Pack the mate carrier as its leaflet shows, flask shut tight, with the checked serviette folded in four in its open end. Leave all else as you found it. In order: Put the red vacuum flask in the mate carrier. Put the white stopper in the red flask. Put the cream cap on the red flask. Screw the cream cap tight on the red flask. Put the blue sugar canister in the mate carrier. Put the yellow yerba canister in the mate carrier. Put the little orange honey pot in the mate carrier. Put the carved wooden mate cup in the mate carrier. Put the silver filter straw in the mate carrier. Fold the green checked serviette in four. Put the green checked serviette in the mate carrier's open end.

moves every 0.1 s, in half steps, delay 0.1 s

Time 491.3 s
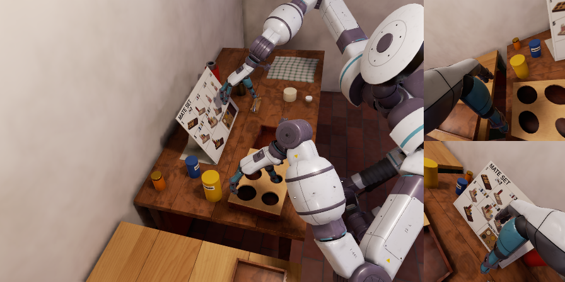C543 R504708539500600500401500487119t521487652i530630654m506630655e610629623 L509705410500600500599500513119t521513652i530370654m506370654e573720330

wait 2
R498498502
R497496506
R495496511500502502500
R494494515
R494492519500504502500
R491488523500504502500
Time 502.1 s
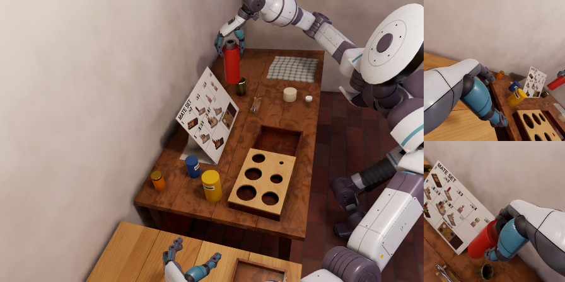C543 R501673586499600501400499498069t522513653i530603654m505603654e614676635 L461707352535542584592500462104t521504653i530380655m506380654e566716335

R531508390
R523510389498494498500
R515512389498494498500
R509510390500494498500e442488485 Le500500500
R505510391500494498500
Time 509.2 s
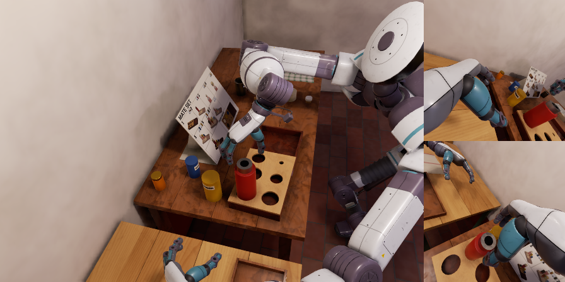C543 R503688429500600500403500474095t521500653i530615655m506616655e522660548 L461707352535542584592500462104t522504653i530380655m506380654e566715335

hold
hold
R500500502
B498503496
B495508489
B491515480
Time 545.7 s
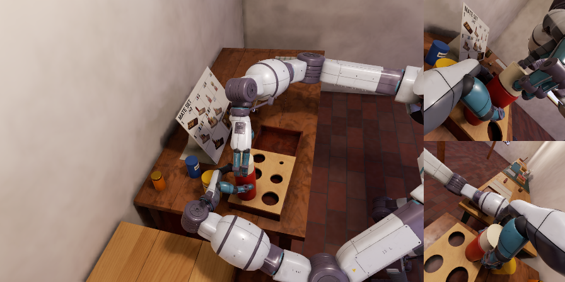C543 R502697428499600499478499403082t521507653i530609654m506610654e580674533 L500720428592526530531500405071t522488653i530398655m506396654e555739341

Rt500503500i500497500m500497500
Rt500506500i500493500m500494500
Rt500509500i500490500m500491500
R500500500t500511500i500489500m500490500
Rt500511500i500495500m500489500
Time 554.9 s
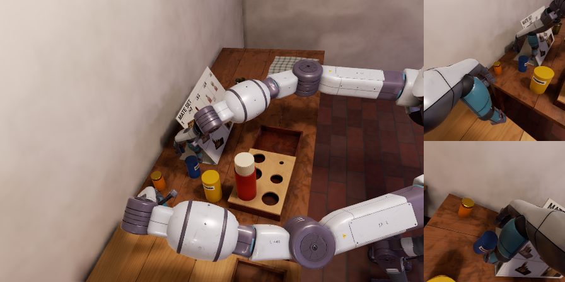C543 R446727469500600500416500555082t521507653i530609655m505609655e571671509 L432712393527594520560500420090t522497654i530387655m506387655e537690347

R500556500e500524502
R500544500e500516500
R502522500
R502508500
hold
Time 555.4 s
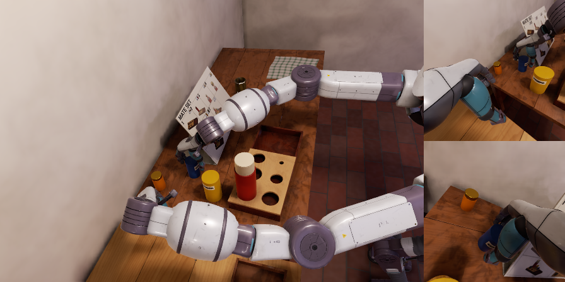C543 R446738468500600500416500555082t521507653i530609655m505609655e570677509 L432712393527594520560500420090t522497654i530387655m506387655e537690347

Rt500502500i500498500m500498500
Rt500505500i500495500m500495500
Rt500508500i500492500m500492500
Rt500510500i500490500m500490500
Rt500511500i500489500m500489500
Rt500510500i500489500m500489500
Rt500509500i500489500m500489500
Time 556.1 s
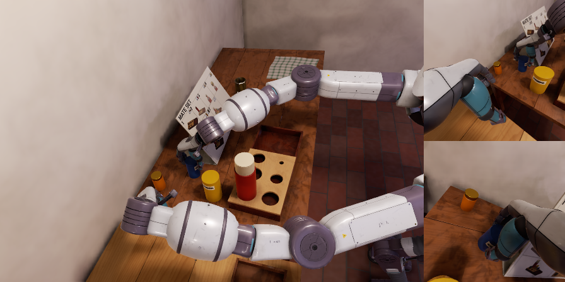C543 R446738468500600500416500555056t521520653i530596655m506596655e570677509 L432712393527594520560500420090t522497654i530387655m506387655e537690347

Rt500509500i500501500m500494500
Rt500503499i500497499m500499499
Rt501515497i500490498m501496498
Rt502526494i500481496m501491496
Rt502529493i500481496m501489497
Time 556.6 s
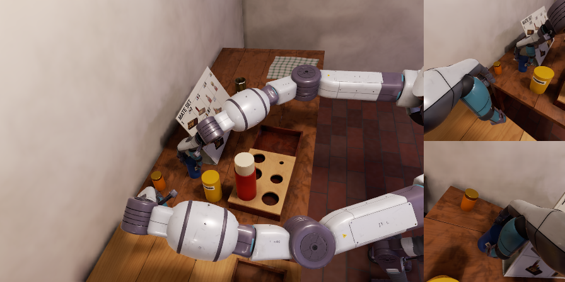C543 R446738468500600500416500555049t522523653i530592654m505592655e570677509 L432712393527594520560500420090t522497654i530387655m506387655e537690347

Rt502530493i499479496m500487497
Ri499479495
hold
hold
R506482497
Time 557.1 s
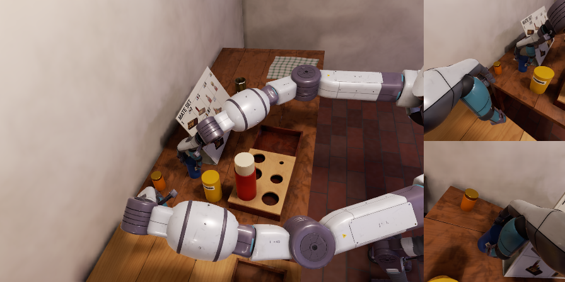C543 R446738468500600500416500555047t522523653i530590654m505590655e570677509 L432712393527594520560500420090t522497654i530387655m506387655e537690347

R518466496
R541452491
R565448484500502500500e520462552
R580444482e523456556
R591442483500504498500e527456557
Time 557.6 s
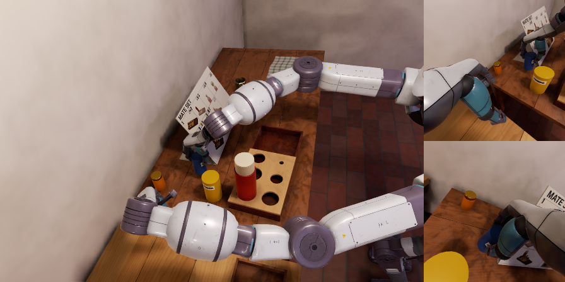C543 R456728466499600500417499555047t522523653i530590654m505590655e573671517 L432712393527594520560500420090t522497654i530387655m506387655e537690347

R595448485e529458555
R595454487500502496500e530464553
R596462493500504496500e528470547
R600470498e530474549
R604484508500504496500e535484556
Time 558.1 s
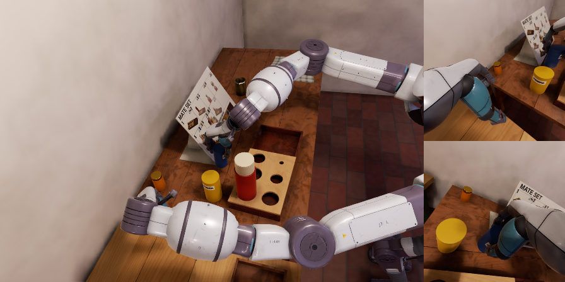C543 R481716463499600500418499558047t522523653i530590654m505590655e581661532 L432712393527594520560500420090t522497654i530387655m506387655e537690347

R605496518e540490562
R604512530500504496500e542498564
R599518537e544506563
R591520538500504496500e543508559
R581518535e540502550
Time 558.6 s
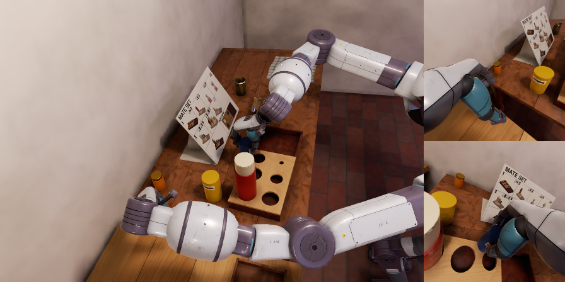C543 R508717469499600500420499560047t522523653i530590654m505590655e592660549 L432712393527594520560500420090t522497654i530387655m506387655e537690347

R559524525
R534522516
R513514507
hold
hold
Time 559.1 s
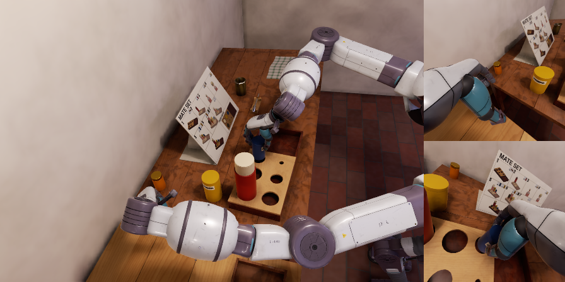C543 R519722474500600500420500561047t522523653i530590654m505590655e599661558 L432712393527594520561500420090t522497654i530387655m506387655e537690347

hold
R500508498
R498518496500502500500
R498524498
R498524500
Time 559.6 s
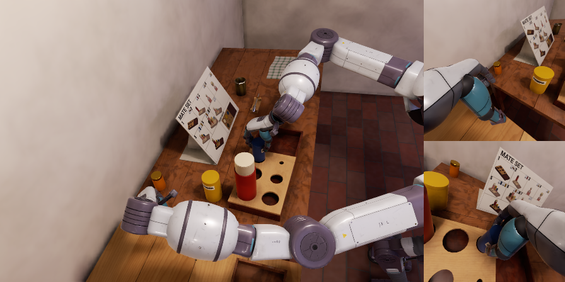C543 R518724474500600500421500561047t522523653i530590654m505590655e598663557 L432712393527594520560500420090t522497654i530387655m506387655e537690347

R500532500
R500538498e496514498
R500538498
R498530498
R500516500
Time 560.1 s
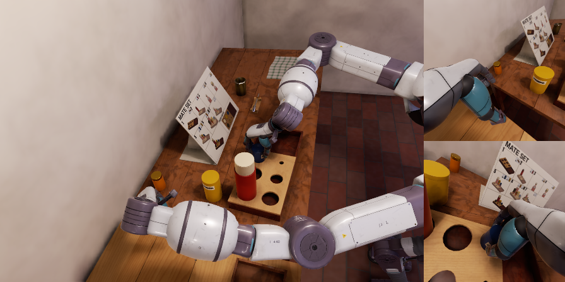C543 R518734473500600500421500561046t522523653i530590654m505590655e597668557 L432712393527594520560500420090t522497654i530387655m506387655e537690347

hold
hold
hold
R500502500t501524495i499485497m501492498
Rt500508499i500495499m500497499
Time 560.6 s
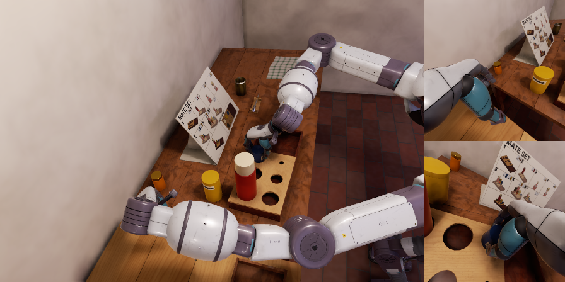C543 R518735474500600500421500561047t522523653i530590654m505590655e597668557 L432712393527594520560500420090t522497654i530387655m506387655e537690347

R500498500t500499500i500501500m500501500
hold
Ri500501500m500501500
Rt500500499m500501500
Rt500498500i500503500m500503500
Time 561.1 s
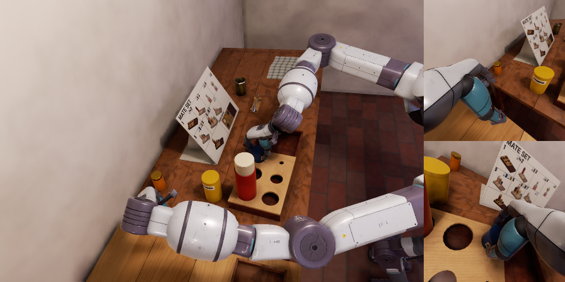C543 R518735473500600500421500561051t522521653i530592655m505592655e597668557 L432712393527594520560500420090t522497654i530387655m506387655e537690347

Rt500494500i500507500m500507500
Rt500492500i499510500m501510499
Rt500492500i499509500m501509499
Rt500496500
Ri500502500
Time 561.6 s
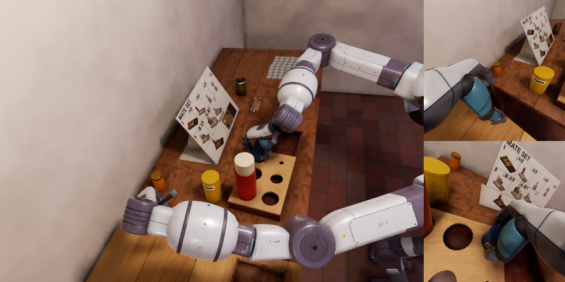C543 R518735474500600500421500561070t521512653i530603655m506603654e597668557 L432712393527594520560500420090t522497654i530387655m506387655e537690347

hold
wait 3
R498482500
R496464498500498500500t500499500i500501500m500502500
R487450491498494500500t500495500i500505500m500505500e502476498
R474448483494486501500t500492500i500508500m500508500e502472496
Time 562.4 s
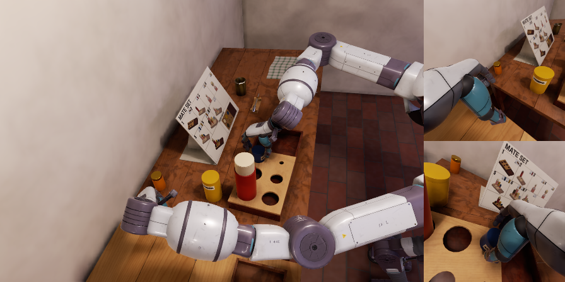C543 R517729473500600499420501560075t521510653i530606655m506606654e597666557 L432712393527594520560500420090t522497654i530387655m506387655e537690347

R459456475492478503500t500490500i500510500m500510500
R450472470488470503500i500507500
R442484467486466502500i500504500
R434486470486466502500
R434486470486468504500t500499500
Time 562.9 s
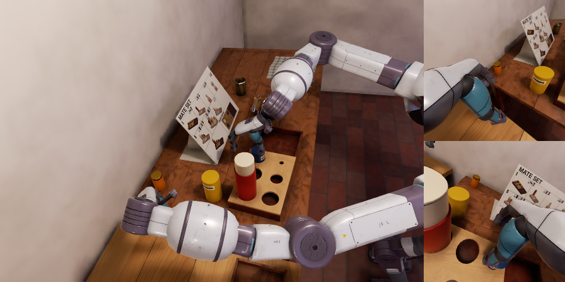C543 R505721466501600491408504539095t521500653i530616655m506616654e596665556 L432712393527594520561500420090t522497654i530387655m506387655e537690347

R436488469487468506500e491518493
R436488467485466506500e484518484
R433488466484466504500
R433488466486468504500
R436490467486468504500
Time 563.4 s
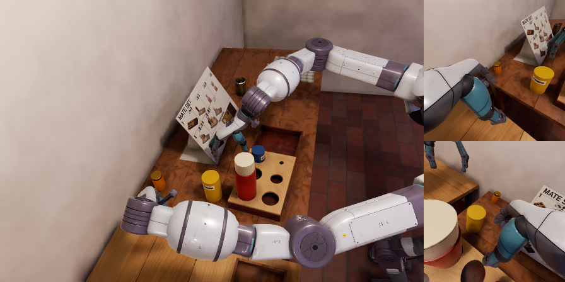C543 R488717456503598480401505509096t521499653i530616655m506616654e592669551 L432711393527594520561500420090t522497654i530387655m506387655e537690347

R437488465484466504500
R436488467484468504500
R438490469486470504500e471526455
R444492470488472503500
R457494477491478505500
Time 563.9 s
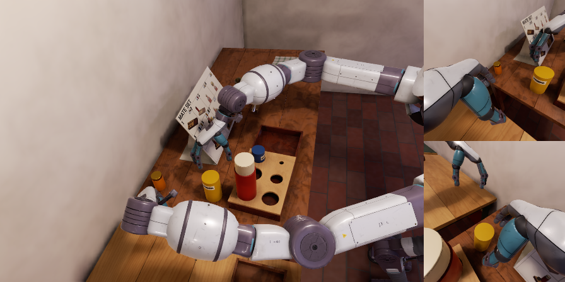C543 R471714447509595471402503479096t521499653i530616655m506616654e584677540 L432712393527594520560500420090t522497654i530387655m506387655e537690347

R470498485492486503500
R485500494496494502500
R496500496498498502500
hold
hold
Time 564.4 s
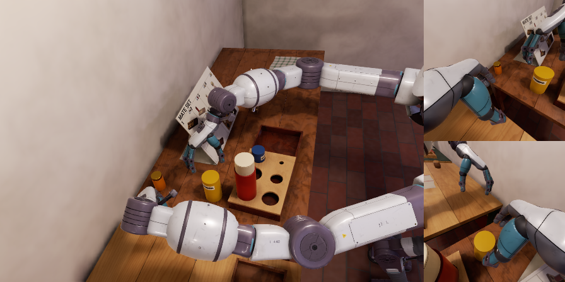C543 R466713444510594468405500470096t521499653i530616655m506616654e580680533 L432712393527594520560500420090t522497654i530387655m506387655e537690347

R501518494
R504540485
R508562479e500524500
R507568477
R508562479
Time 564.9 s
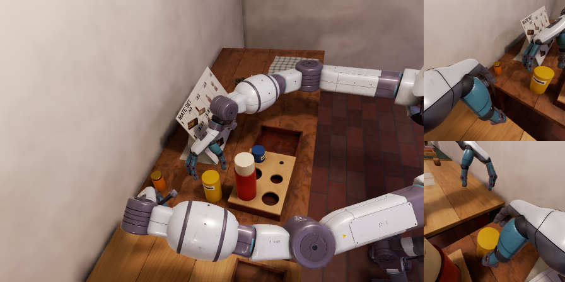C543 R467723441510594468405500470096t521499653i530616655m506616654e580684533 L432712393527594520560500420090t522497654i530387655m506387655e537690347

R506548483
R503526492
hold
hold
Rt500502500i500499500m500498500
R500500500t500506500i500495500m500494500
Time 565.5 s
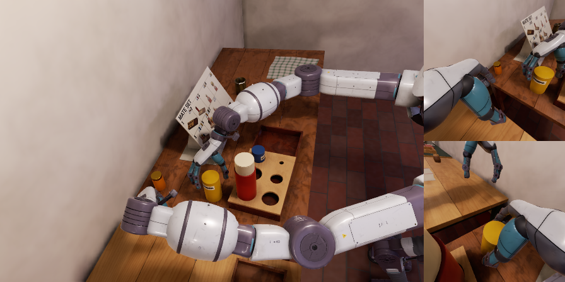C543 R468731438510594467405500470096t521499653i530616655m506616654e580689533 L432712393527594520560500420090t522497654i530387655m506387655e537690347

Rt500509500i500492500m500491500
Rt500511500i500490500m500490500
Rt500511500i500490500m500489500
Rt500511500i500490500m500489500
Rt500510500i500489500m500490500
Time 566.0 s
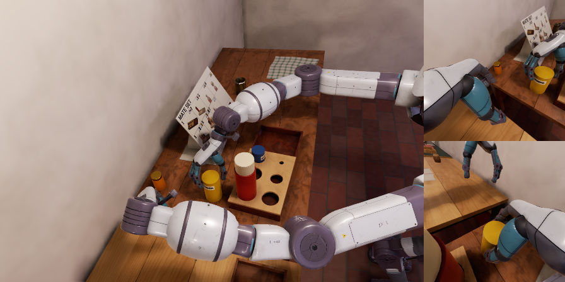C543 R468731438510594467405500470066t522515653i530602655m506601654e580689533 L432712393527594520560500420090t522497654i530387655m506387655e537690347

Rt500501500i500499500m500501500
Rt501512499i500495499m500499499
Rt501524496i500488498m500495498
Rt502529495i500483497m500491498
Ri500483498
Rt502530495i500478497m501486498
hold
Ri499479497
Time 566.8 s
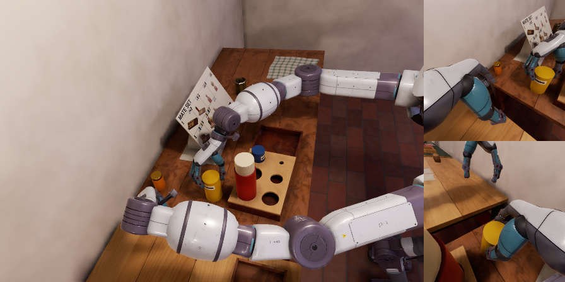C543 R468731438510594467405500470061t522517653i530599654m506599654e580689533 L432712393527594520560500420090t522497654i530387655m506387655e537690347

R500498500
R504484504
R509466511
R523446527e516470532
R539434544500502500500e528462553
R551428554e538462564
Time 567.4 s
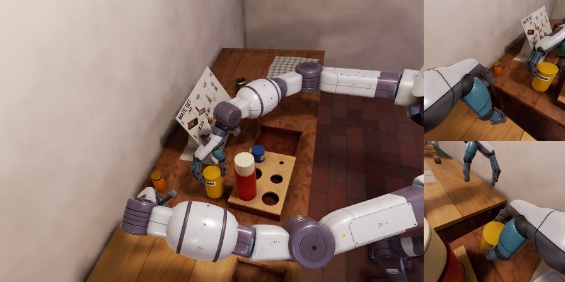C543 R470725441510594468405500470061t522517653i530598654m506599654e581686536 L432712393527594520560500420090t522497654i530387655m506387655e537690347

R557430558
R566440551500502498500
R577454541
R591478523500502498500e554486564
R599500506t502532494m500488498e551492556
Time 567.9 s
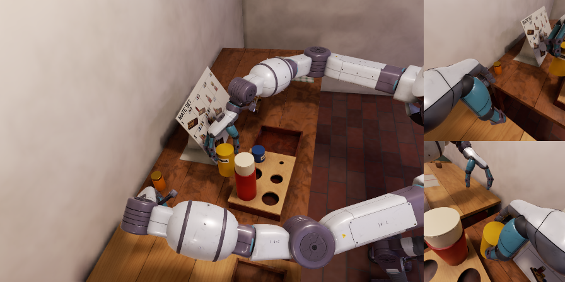C543 R487709454509594467404499473061t522517653i530598654m506599654e593678554 L432712393527594520560500420090t522497654i530387655m506387655e537690347

R598516492e546502549
R585524488500500498500e539508540
R559530489
R533526492500500498500
R514518496
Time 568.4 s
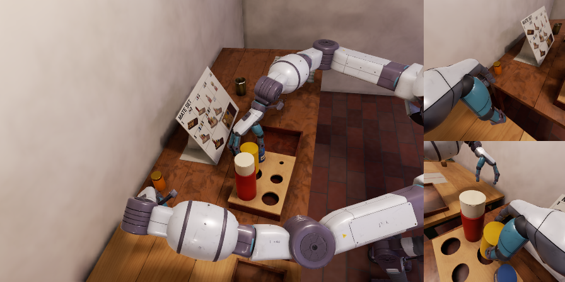C543 R509713454508594467403499474061t521517653i530598654m505599655e604679566 L432712393527594520560500420090t522497654i530387655m506387655e537690347

hold
R500498500500500498500
hold
R502500500
R502508500502500500500
